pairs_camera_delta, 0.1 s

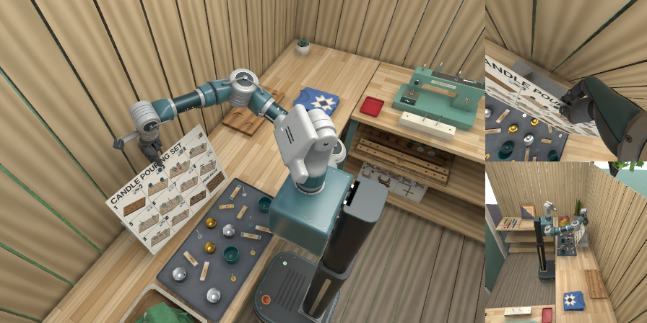R -290 4 1039, 35 74 57, -67 -23 71, 0, tips 15 39 124, 24 51 126, 3 52 125, -10 43 56, -22 42 51. Base. Camera 1187, -6 -61 -79

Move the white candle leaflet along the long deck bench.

position x=-20 y=+11 z=+19 rotation rx=-0.4 ry=-2.7 rz=-2.7 thumb thumb_x=+6 thumb_y=+34 thumb_z=-18 index index_x=-6 index_y=-18 index_z=-9 middle middle_x=+2 middle_y=-11 middle_z=-6 ring ring_x=+0 ring_y=+0 ring_z=+0 little little_x=+1 little_y=-1 little_z=+0 | base forward=+0 left=+0 turn_left=+0.0
